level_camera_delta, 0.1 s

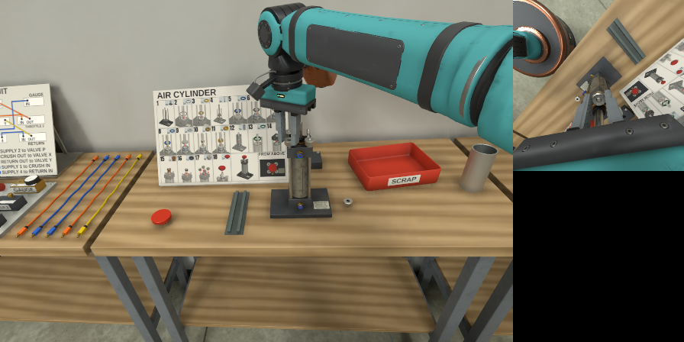R 45 314 596, 0 100 0, -81 0 59, 23. Base. Camera 539, -5 56 83, 100 9 0

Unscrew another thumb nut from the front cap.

R503500499500428500494 B500500500
